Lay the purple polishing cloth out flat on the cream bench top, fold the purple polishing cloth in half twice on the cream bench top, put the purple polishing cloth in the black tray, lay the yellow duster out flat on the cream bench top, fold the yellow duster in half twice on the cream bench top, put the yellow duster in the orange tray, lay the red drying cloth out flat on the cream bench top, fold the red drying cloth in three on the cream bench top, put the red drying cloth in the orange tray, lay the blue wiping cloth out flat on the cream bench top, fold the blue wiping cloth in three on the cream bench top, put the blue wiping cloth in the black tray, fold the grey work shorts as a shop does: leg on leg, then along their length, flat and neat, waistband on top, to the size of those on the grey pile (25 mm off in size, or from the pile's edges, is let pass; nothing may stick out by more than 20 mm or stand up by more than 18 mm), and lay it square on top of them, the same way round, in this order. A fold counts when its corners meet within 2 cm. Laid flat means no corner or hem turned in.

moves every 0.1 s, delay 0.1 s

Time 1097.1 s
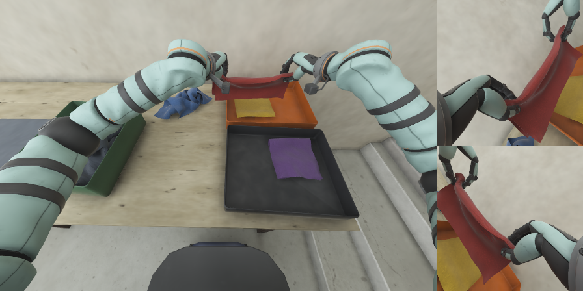C556 R554565363483589543467454583002t514534603i518548604m503548604e613566273 L504564363517589543467546418006t513471604i518452605m503452604e423561296 E500540

R519507525 L519507527
R519506525500501499500 L520507527501501499500
R519506526500502499500 L519506526
R519506526 L518506526
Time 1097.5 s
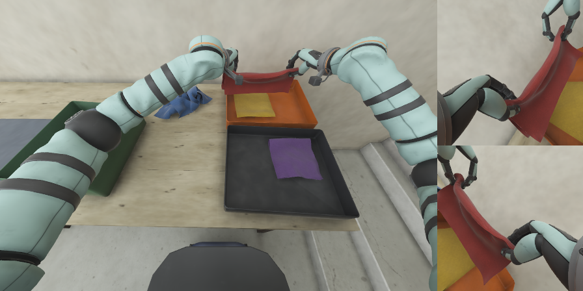C556 R563568375484589543469454583002t514534603i518548604m503548604e610566276 L513567375517589543466546418006t513471604i518452605m503452604e436559298 E500540

R519506525 L517506527
R518507525501501500500 L516507526501501500500
R512515522 L511514522
R506523518 L505522519
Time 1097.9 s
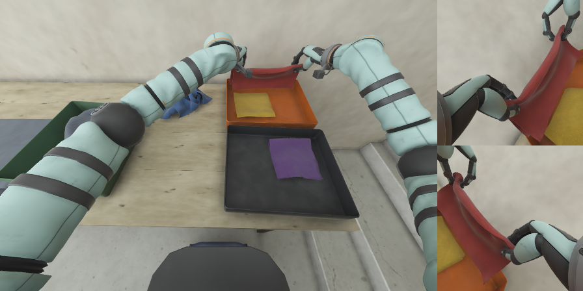C556 R572571387484589543470454584002t514534603i518548604m503548604e605564281 L521570387518589543465546418006t513471604i518452605m503452604e451554298 E500540

R502521513 L501522514t500490497
R500516508 L500516509
R499508503 L499508503
R500502500 L498502499
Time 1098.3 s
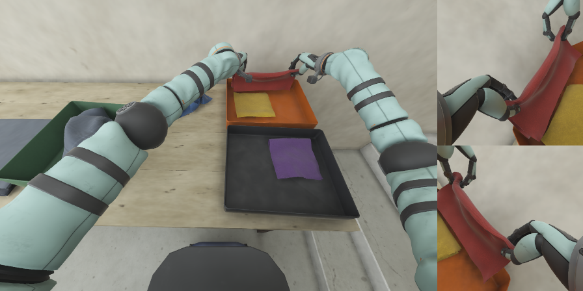C556 R574580393484589544470454583002t514534603i518548604m503548604e599567284 L523579394518588543465547419006t513471604i518452605m503452604e464552296 E500540

R499500499500501499500
hold
hold
hold
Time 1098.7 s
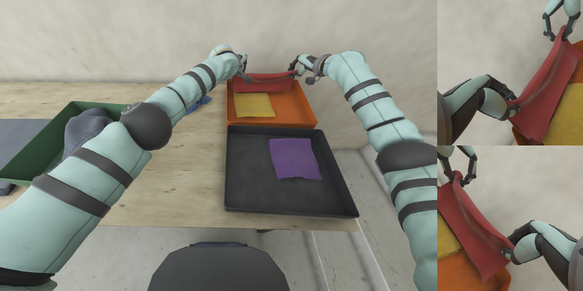C556 R574580394485589544471454584002t514534603i518548604m503548604e599567285 L523579395518588543465547419006t513471604i518452605m503452604e465552295 E500540

hold
R499499498
R499498498
hold
R499499499
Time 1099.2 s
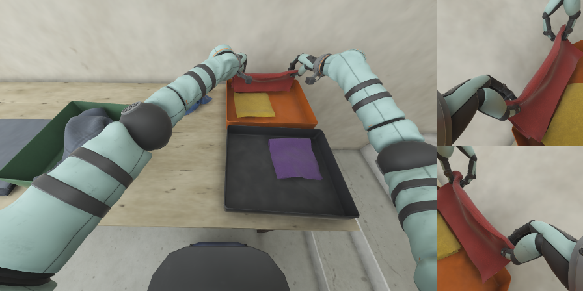C556 R574580394485589544471454584002t514534603i518548604m503548604e599567285 L523579395518588543465547419006t513471604i518452605m503452604e465552295 E500540

hold
hold
R498502496501500500500 L499502496
R497504494501499500500 L499505493
R498507491501499501500 L500507489501500500500
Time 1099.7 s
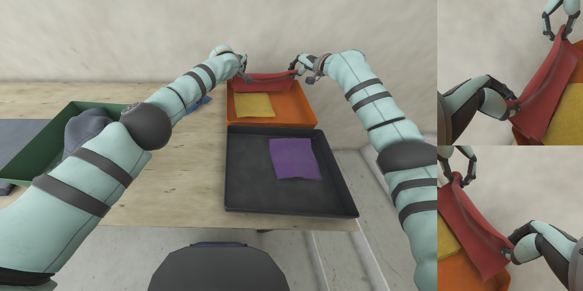C556 R573580393485589544471453584002t514534603i518548604m503548604e599567284 L523580395518588543465547419006t513471604i518452605m503452604e465552295 E500540

R498509489502499501500 L500509487502500499500
R499510488 L499508486e482511502
R499509488501499500500 L499508486501500499500
R499508487501499501500 L499509486
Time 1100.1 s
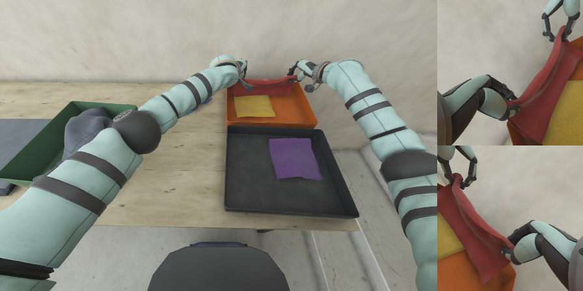C556 R573584390484587546470452582002t514534603i518548604m503548604e602571280 L523583390518587545466549420006t513471604i518452605m503452604e457558297 E500540

R499508487 L499509486
R499508487 L500508486
R499508487 L499508486
R499507487 L499509486
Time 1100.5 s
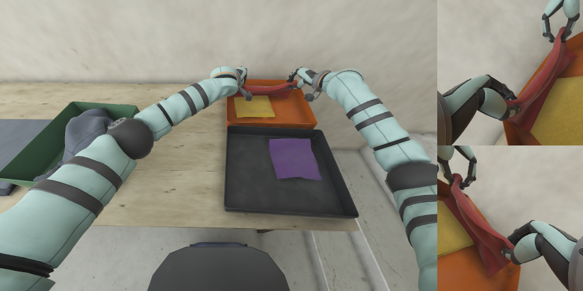C556 R573588385483587546470451582002t514534603i518548604m503548604e606574276 L523587385519587546466549420006t513471604i518452605m503452604e451564297 E500540

R498508487 L499509487
R499509488 L499509488
R499508488499500499500 L499509488499500500500
R499508488 L500508488
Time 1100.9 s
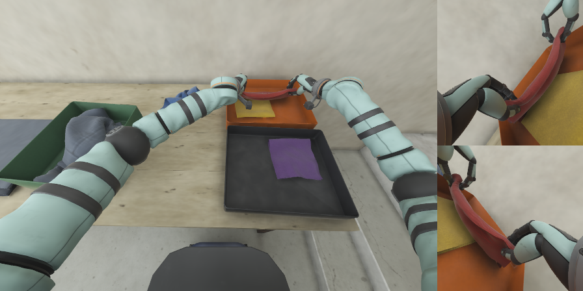C556 R573591379483587546470451582002t514534603i518548604m503548604e609577271 L523591379519587546466549420006t513471604i518452605m503452604e447569295 E500540

R499509487499500500500 L500509488499500501500
R498509487498500500500 L500509488498500501500
R498509488 L500509487e495504499
R499509488498500499500 L499509488498500500500
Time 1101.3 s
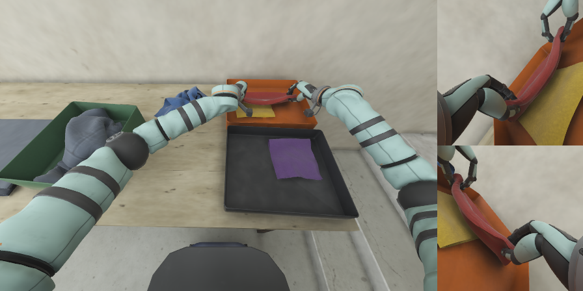C556 R573595374484588545470452583002t514534603i518548604m503548604e612579267 L523595375518588544466547419006t513471604i518452605m503452604e445573294 E500540

R499509488 L499509488498500501500
R499509487498500499500 L499508488
R499508487 L498508489498500501500
R499507490499499500500 L498507491
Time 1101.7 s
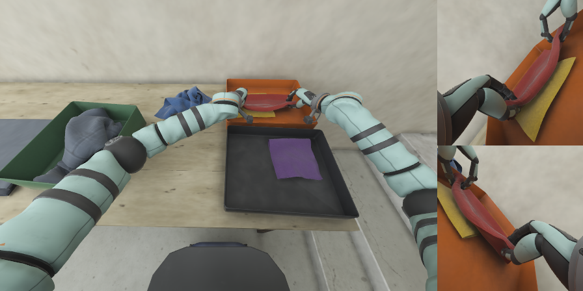C556 R573599369485589543469455584002t514534603i518548604m503548604e614581263 L523598369517589542466546418006t513471604i518452605m503452604e443575293 E500540

R499505493499499500500 L499505493
R499503496 L500503496
hold
hold
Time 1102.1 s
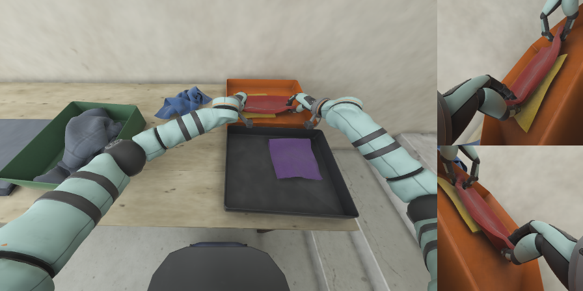C556 R573601366485590541469456584002t514534603i518548604m503548604e615581261 L523601367516590541465544417006t513471604i518452605m503452604e442577293 E500540

hold
hold
L499500499
L498499499
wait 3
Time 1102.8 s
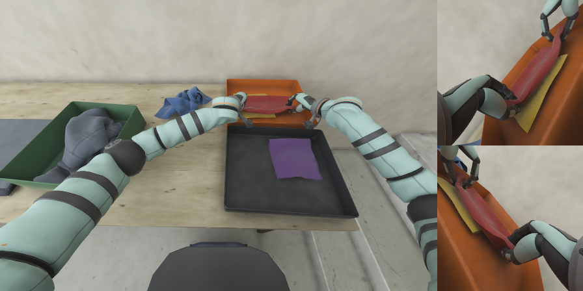C556 R573601366485590541469456584002t514534603i518548604m503548604e615581261 L523600367516590541465544417006t513471604i518452605m503452604e442577293 E500540

Rt500505499i500496499m500499500 L500500499t501491497i499506498m500501499
R500499499t499497500i500502500m500504500 L500499499t500498499i500499499m500496500
R500498499t499489501i500509501m500509501 L500499499t500506501i500492501m500491501
R500498500t499487502i500511501m500510501 L500499500500501499500t499509501i500490501m500491501
R500499500500501499500 Lt500510501i500491501
R499500499 L499500499500500500500t500505500i500495500
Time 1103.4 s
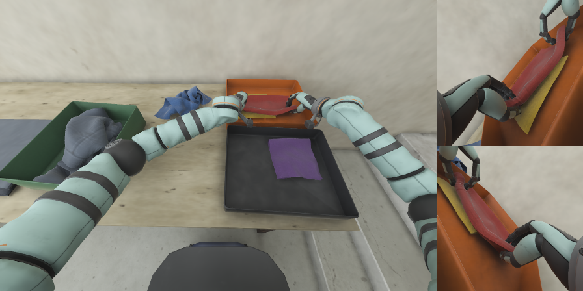C556 R573600366485590541469456584018t513525604i518555605m503556605e615581261 L523600367517590541465544417018t513475604i518445606m503444605e442577293 E500540

R499500499500500500500t500498500 Li500499499
R499500499
hold
hold
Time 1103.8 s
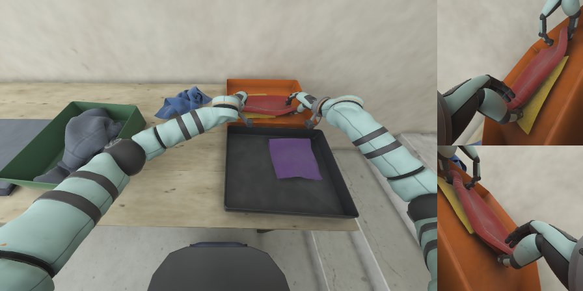C556 R573600366486590541469456584026t513520605i518559605m503559605e615581262 L523600367517590540465544417026t513480604i518441605m503442605e442577293 E500540

hold
R500499497499500500500 L499499497499500500500
R501497494497500499500 L498498495498500501500
R501496492496500499500 L496496494497500502500
R502495491495500499500 L496495492495500502500
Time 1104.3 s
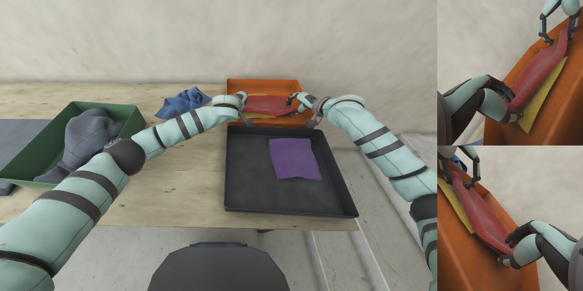C556 R573600365486591539469458585026t513520605i518559605m503559605e616580261 L523599366516591539465542417026t513480604i518441605m503442605e442576293 E500540

R502493491494500498500 L496494492494500502500
R501492492494500497500 L496493492494500503500
R501492493493500497500 L496493492494500503500
R501492493493500498500 L497492492493500503500
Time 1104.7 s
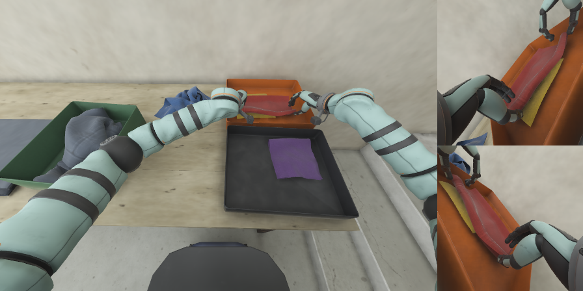C556 R574597361489594531468467589026t513520605i518559605m503559605e618575261 L521597363513594531463534413026t513480604i518441605m503442605e441574294 E500540

R500491495494500498500 L498490495494499503500
R499489498495501498500 L499490497495498502500
R499489499495502498500 L500489499495497502500
R499490499495502498500 L500489499495497502500
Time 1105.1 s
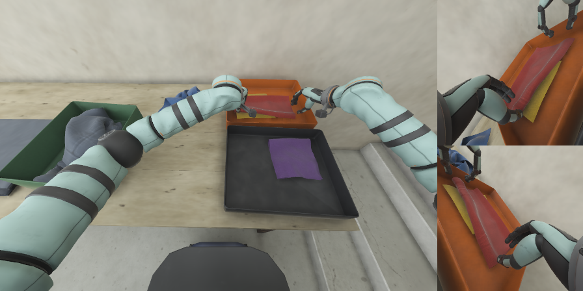C556 R575593360492597523467476591026t513520605i518559605m503559605e619570264 L521593360509597523463525410026t513480604i518441605m503442605e443571295 E500540

R499491499496501499500 L500491499496498501500
R499493499497501499500 L500494498497499501500
R499496499
hold
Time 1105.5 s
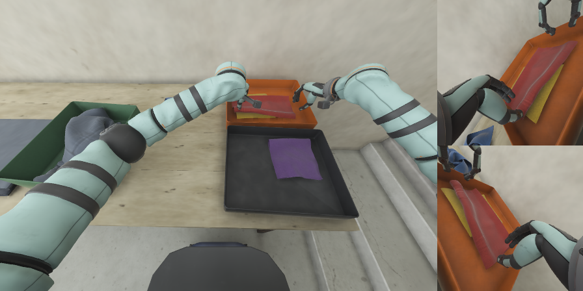C556 R575589359494598516469483594026t513520605i518559605m503559605e618566267 L521589360506598517466518408026t513480604i518441605m503442605e446567296 E500540

hold
hold
hold
R499501499
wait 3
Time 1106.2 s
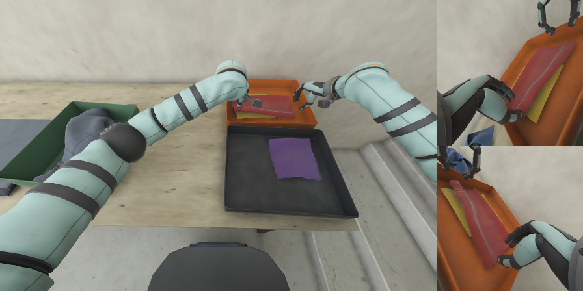C556 R575589359495599516469483594026t513520605i518559605m503559605e618566267 L521589360506598517466518408026t513480604i518441605m503442605e446567296 E500540

R500502505499502500500t500495500i500505500m500505500
R500504512497504499500t500491500i500509500m500509500
R499504518496505498500
R500505523495507498500i500504500m500504500
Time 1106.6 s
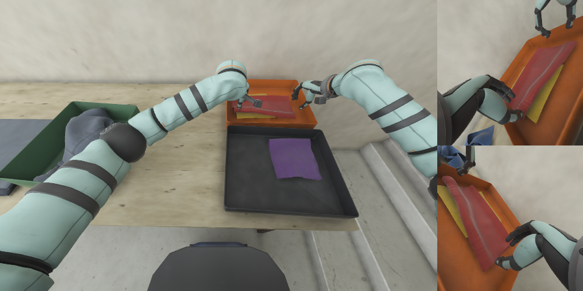C556 R575590363496599513473486595038t513514605i518565606m503565605e616566269 L521589360506598517466518408026t513480604i518441605m503442605e446567296 E500540

R501505525495508499500
R500505525495508499500
R500508521496508498500
R499511519497508498500
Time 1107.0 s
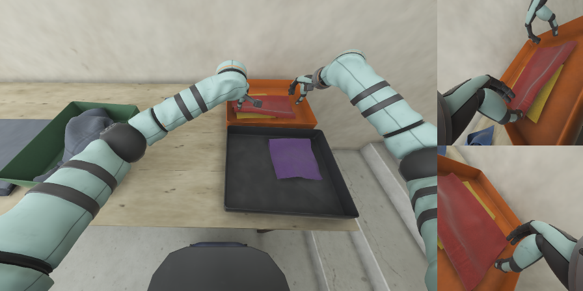C556 R576593374498600505484495599043t513511605i518567606m503568605e606565280 L521589360506598517466518408026t513480604i518441605m503442605e446567296 E500540

R500513517497508499500
R500513515497507499500
R500512509499505499500
R500511503500503499500
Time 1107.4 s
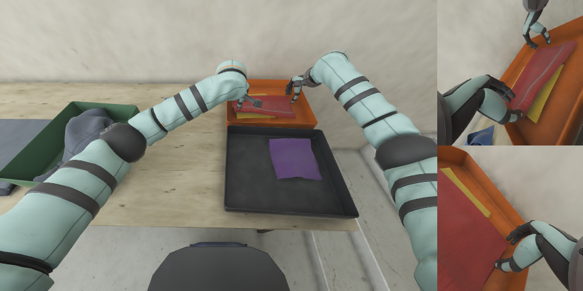C556 R576598381500600499494501600043t513511605i518567606m503568605e597564287 L521589360506598517466518408026t513480604i518441605m503442605e446567296 E500540

R499509500
R499508499
R499507499
R499506499
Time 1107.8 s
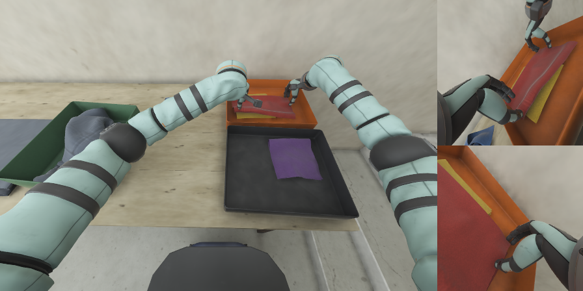C556 R576602382500600499496501600044t513511605i518567606m503568605e595565287 L521589360506598517466518408026t513480604i518441605m503442605e446567296 E500540

hold
R499501499
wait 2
Rt500499500
R499501498
R499502498
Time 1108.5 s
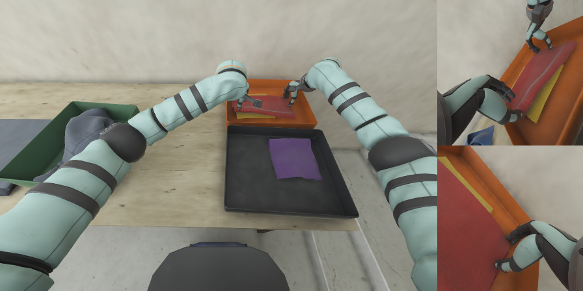C556 R576603382500600499496501600044t513511605i518567606m503568605e595566287 L521589360506598517466518408026t513480604i518441605m503442605e446567296 E500540

hold
hold
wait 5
Rt500505500i500495500m500495500
R499502497
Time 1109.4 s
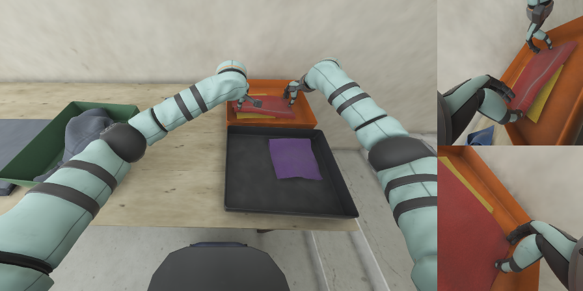C556 R576604382500600499496501600043t513511604i518567606m503567605e595566287 L521589360506598517466518408026t513480604i518441605m503442605e446567296 E500540

R499502496i500495500m500495500
R500502497t501504500i500496500m500497500
R500502497
R500502496t501507499i500494499m500497499
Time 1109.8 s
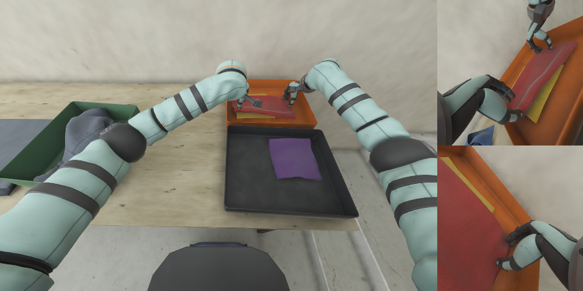C556 R576604381501600499496501600033t512516604i518562606m503562605e596567287 L521589360506598517466518408026t513480604i518441605m503442605e446567296 E500540

Rt501511498i500492498m500496499
Rt501510498i500492498m500496499
hold
R499501499t500502500i500498500m500498500
